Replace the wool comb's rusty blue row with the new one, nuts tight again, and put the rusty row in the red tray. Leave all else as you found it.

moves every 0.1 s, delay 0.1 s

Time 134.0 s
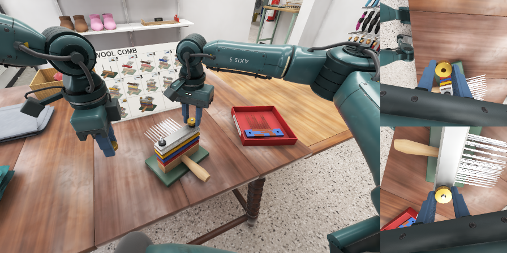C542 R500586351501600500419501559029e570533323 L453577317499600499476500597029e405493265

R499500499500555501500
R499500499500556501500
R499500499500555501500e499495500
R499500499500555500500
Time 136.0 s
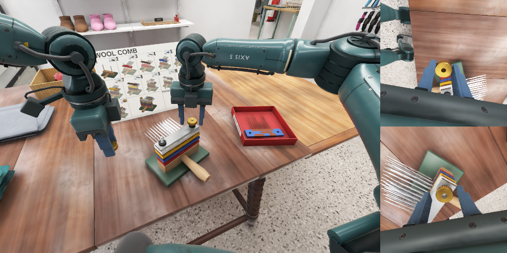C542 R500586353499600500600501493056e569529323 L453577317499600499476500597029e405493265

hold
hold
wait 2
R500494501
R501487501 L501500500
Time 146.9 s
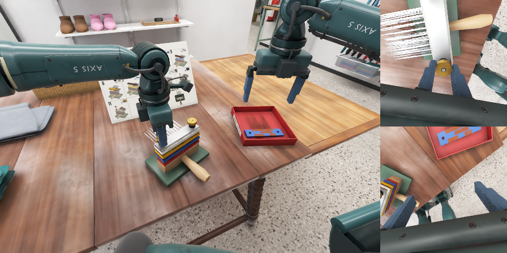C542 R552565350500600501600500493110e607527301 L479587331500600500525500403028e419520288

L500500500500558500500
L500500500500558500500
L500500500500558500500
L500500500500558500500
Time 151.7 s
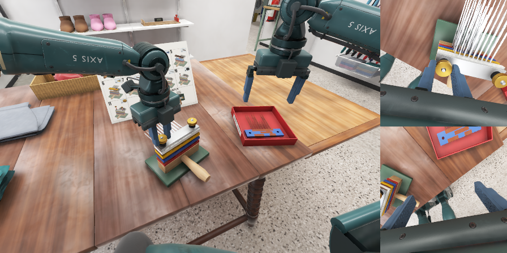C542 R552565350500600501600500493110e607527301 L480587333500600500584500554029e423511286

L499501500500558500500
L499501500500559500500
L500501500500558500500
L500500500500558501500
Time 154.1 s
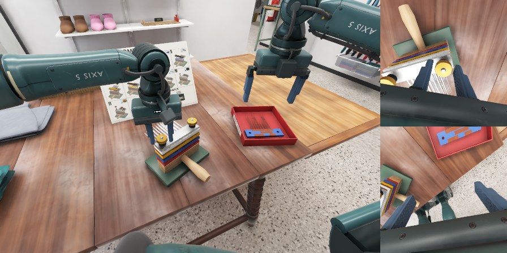C542 R552564350500600501600500493110e607527301 L478587332500600500410500457039e418526289

L500499500500442500500
L500499500500442500500e501491498
L500500500500442500500
L500500500501441500500
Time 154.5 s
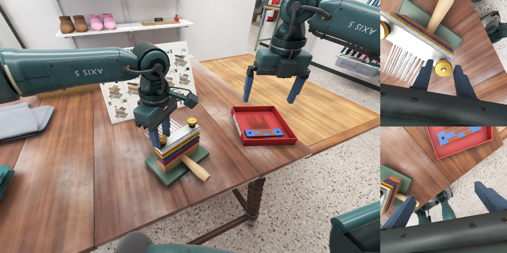C542 R552564350500600501600500493110e607527301 L478587331500600500477500403039e419523288

L500500500501442500500
L500500500500442500500
L500500500500443499500e502490498
L500500500500441500500
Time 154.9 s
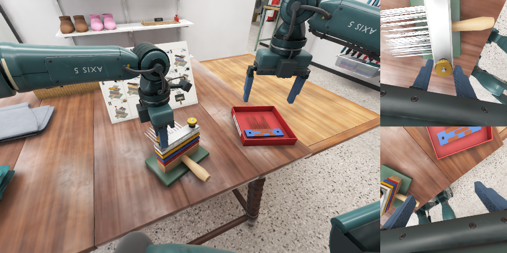C542 R552564350500600501600500493110e607527301 L479587331500600501561500421039e420519288

L500500499500442500500
L500500500500442500500
L500500500500442500500
L500500500500442500500
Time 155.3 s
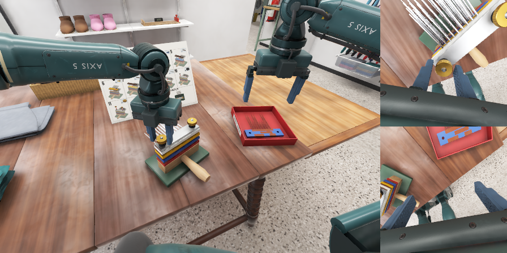C542 R552565350500600501600500493110e607527301 L480587332500600500600500497039e421516287

L500500500500442500500e506487497
L500500500500442500500
L500499500500442500500
L500499500500442500500
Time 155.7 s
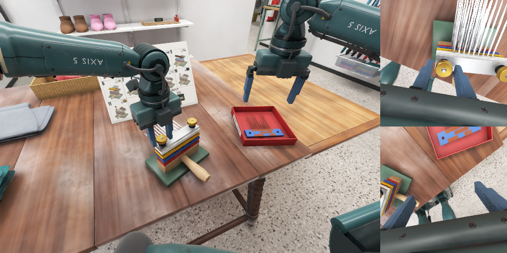C542 R552565350500600501600500493110e607527301 L480587333500600500565500576039e424510286

L500500500500443500500
L500500500500443500500
L500500500500442500500
L500500500500446500500e512486495
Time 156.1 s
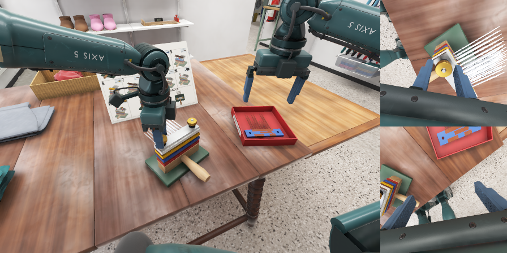C542 R552565350500600501600500493110e607527301 L479587334500600500494500600039e426507285

L500500500500466500500
L500500500500488500500
hold
hold
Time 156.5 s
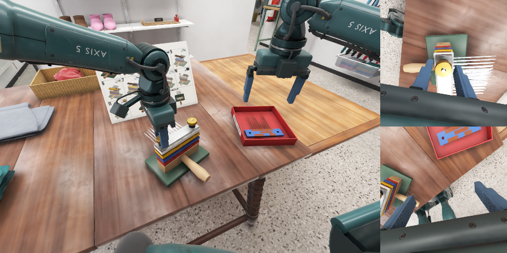C542 R552564350500600501600500493110e607527301 L479587334500600500453500588039e430503283

L500500500500526500461
L500500500500550500500
L500500500500558500500
L500500500500558500500
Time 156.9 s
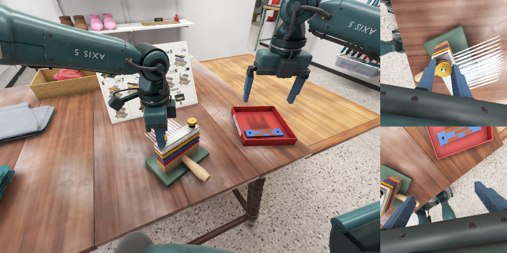C542 R552564350500600501600500493110e607527301 L480587333500600500511500599028e426506285

L500500500500558500500
L500500500500558500500
L500500500500558500500
L500500500500557500500
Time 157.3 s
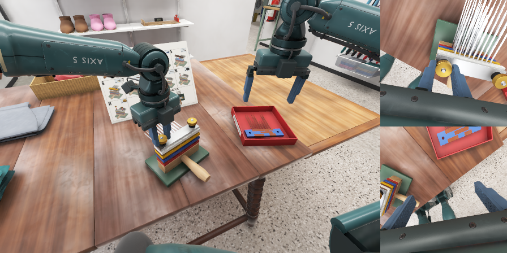C542 R552564350500600501600500493110e607527301 L480587333500600500584500554028e423512286

L500500500500559500500
L499500500500559500500
L499500500500557500500e497508502
L499500500500558500500
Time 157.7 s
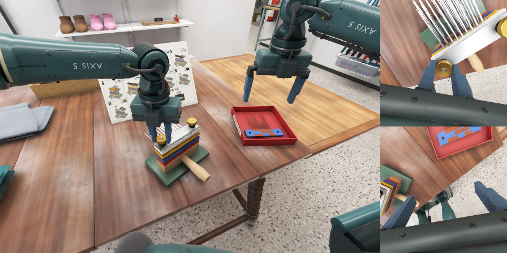C542 R552565350500600501600500493110e607527301 L480587332500600500595500468028e420517287

L499500500500558500500
L499500500500558500500
L499500500500558500500
L499500500500558500500e498506501
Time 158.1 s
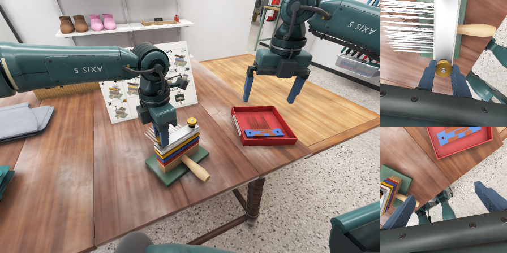C542 R552565350500600501600500493110e607527301 L479587331500600500546500411028e419520288

L499500500500559500500
L499500500500559500500
L499500501500558500500
L499500501500558500500
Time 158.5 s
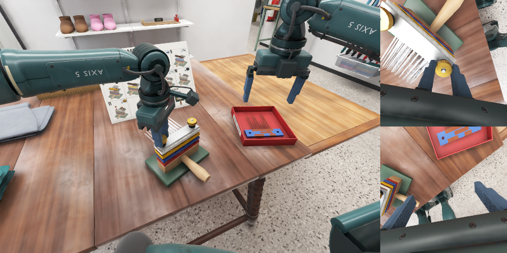C542 R552565350500600501600500493110e607527301 L478587332500600500449500414028e418525289

L499500501500557500500
L499500501500558500500e499503500
L499501501500558500500
L500501501500558500500
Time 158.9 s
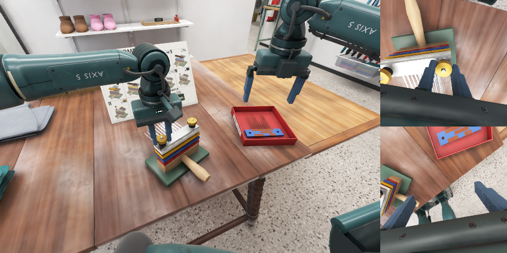C541 R552564350500600501600500493110e607527301 L478587332500600499403500474028e418526289

L500501501500557500500
L500501501500550500514
L500500501500510500510
L500500500500466499500
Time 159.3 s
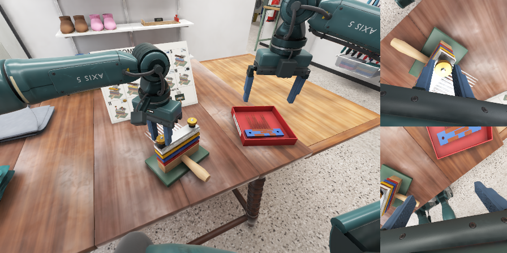C542 R552564350500600501600500493110e607527301 L478587333500600499408500540038e418529289

L501500500500446500500e501493499
L500500500500441500500
L500500500500442500500
L500500499500442500500
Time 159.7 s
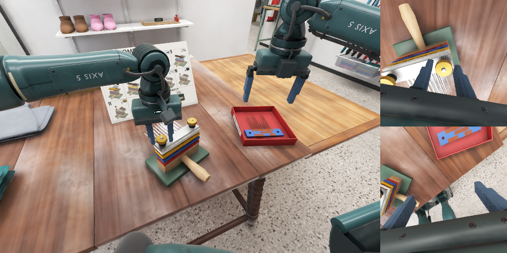C542 R552565350500600501600500493110e607527301 L478587333500600500406500467038e418527289

L500500500500443500500e502492499
L500500500500443500500
L500500500500441500500
L501500500500441500500
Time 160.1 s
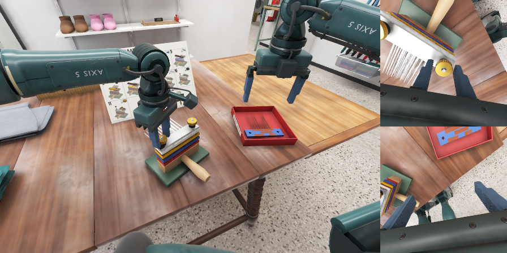C542 R552564350500600501600500493110e607527301 L478587331500600500476500403038e419523289

L501500499500441500500
L500500500501443500500
L500499500501442500500e502489498
L500500500500441500500
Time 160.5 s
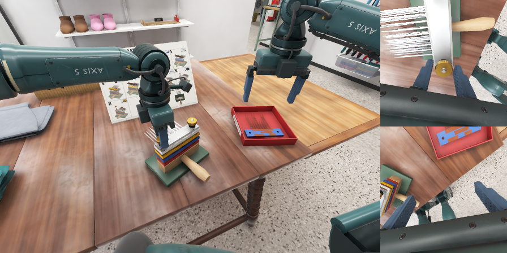C542 R552565350500600501600500493110e607527301 L480588331500600501561501421038e420520288

L500500500500442500500
L500500500500442500500
L500499500500443500500e504489497
L500499500500442500500
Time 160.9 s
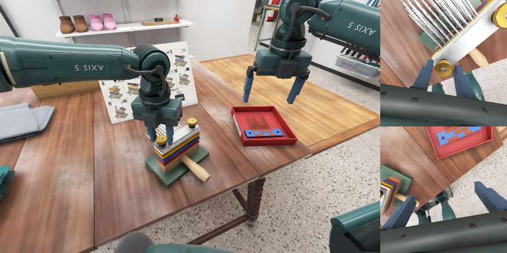C542 R552565350500600501600500493110e607527301 L480587332500600500600500497038e421516287

L500500500500441500500
L500500500500442500500
L500500500500442500500
L500500500500442500500e507486496
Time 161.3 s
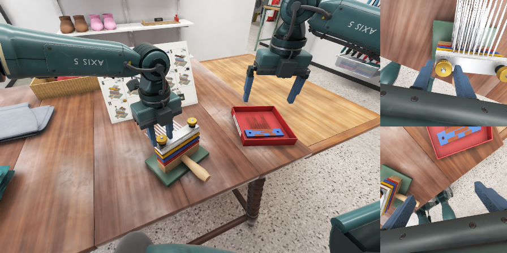C542 R552564350500600501600500493110e607527301 L480587333499600500565500576038e423511286

L500500500500443500500
L500500500500442500500
L499501500500441500500
L499500500500450500462
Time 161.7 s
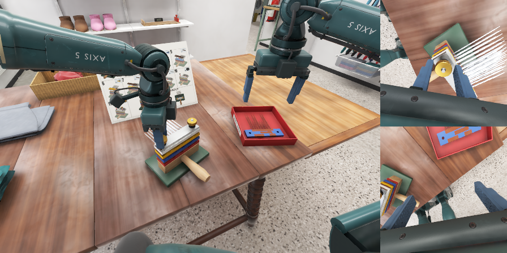C542 R552565350500600501600500493110e607527301 L480587334500600500493500600038e426507285

L500500500500491500500
L501500500500533500500
L500501500500551500500
L500501500500554500500
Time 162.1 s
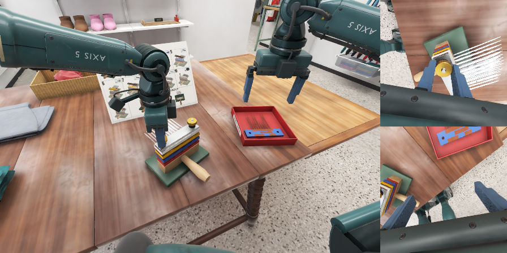C542 R552565350500600501600500493110e607527301 L480587334500600500497500600029e427506285

L500501500500555500500
L500501500500556500500
L500500500500555500500
L500500500500555500500
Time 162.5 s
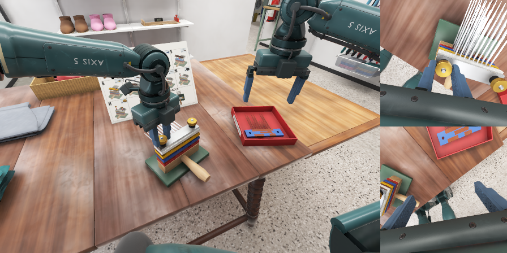C542 R552565350500600501600500493110e607527301 L480588333499600500580500561029e423513286

L500500500500555500500
L500500500500554500500e497508502
L499500500500555500500
L499500500500555500500
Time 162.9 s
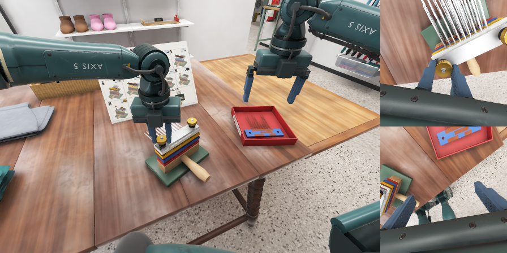C542 R552565350500600501600500493110e607527301 L480587332500600501598500481029e421517287

L499500500500554500500
L499500500500555500500
L500501500500555500500
L500501500500555500500e499505501
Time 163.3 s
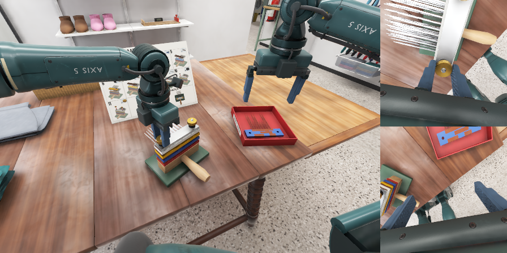C542 R552565350500600501600500493110e607527301 L480588331500600501560500420029e419520288

L499500500500554500500
L499500500500555500500
L499500500500555500500
L500500500500551500500
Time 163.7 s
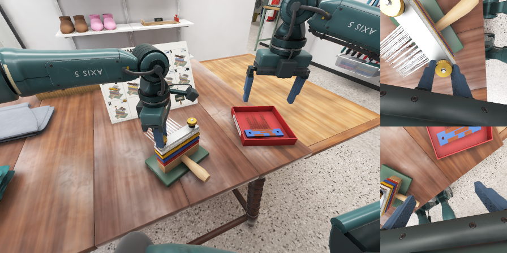C542 R552565350500600501600500493110e607527301 L478588331501600500472500404029e418524289

L501500500500533500500
L501500500500512500500
hold
hold
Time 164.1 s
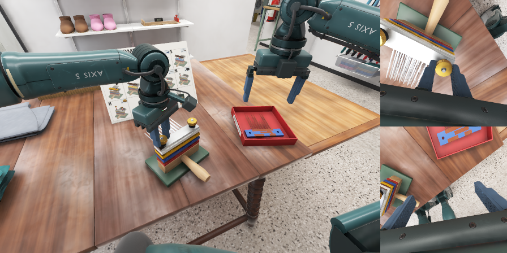C542 R552565350500600501600500493110e607527301 L478588332501600500446500416028e418525289

hold
hold
L500500500500501500532
hold
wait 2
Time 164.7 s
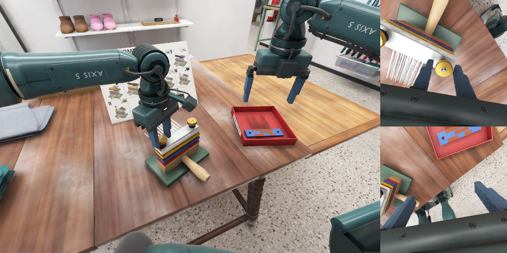C542 R552565350500600501600500493110e607527301 L478588332501600500446500416047e418525289

hold
hold
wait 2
L500497499
L500492499
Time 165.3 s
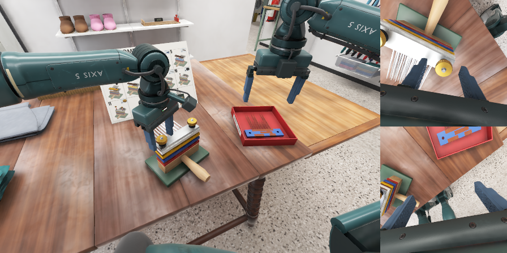C542 R552565350500600501600500493110e607527301 L478587332501600500445500416060e418525289

L498482499
L493472499
L483470496
L472475490
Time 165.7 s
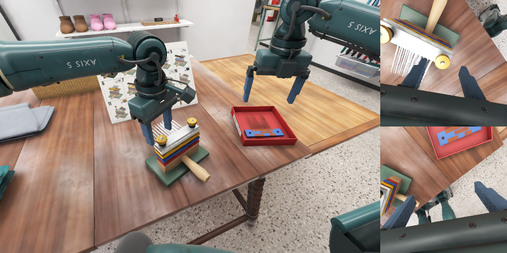C542 R552565350500600501600500493110e607527301 L476578331501600500445500416060e415520286

L461482485500500500540e466488480
L454489484500500500540
L450492484500500500540
L449493483499500500535
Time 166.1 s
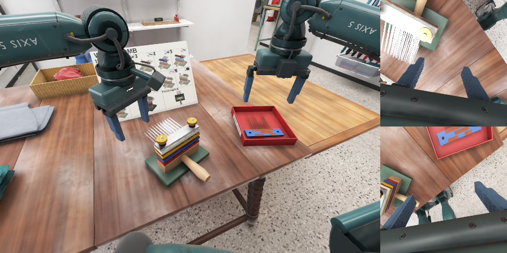C542 R552564350500600501600500493110e607527301 L460571326501600501445501416074e403517279

L450492482
L454492482
L462492485
L474494490e485498481
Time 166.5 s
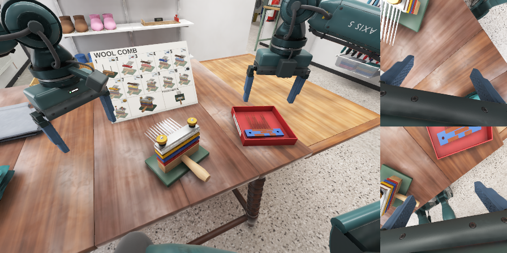C542 R552564350500600501600500493110e607527301 L437567317501600500445501416109e384518263

L486496494
hold
L499500500
hold
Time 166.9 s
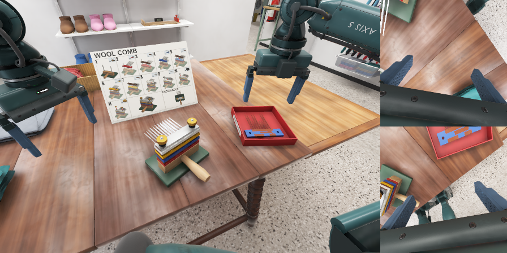C542 R552565350500600501600500493110e607527301 L431566315501600500445500416109e382518260

hold
hold
hold
hold
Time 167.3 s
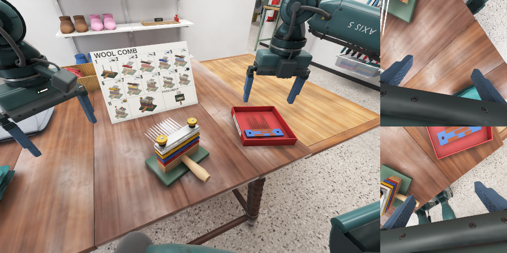C542 R552565350500600501600500493110e607527301 L431566315501600500445500416109e382518260

hold
hold
hold
hold
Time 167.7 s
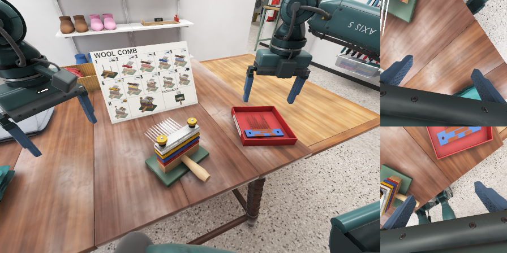C542 R552565350500600501600500493110e607527301 L431566315501600500445500416109e382518260

done
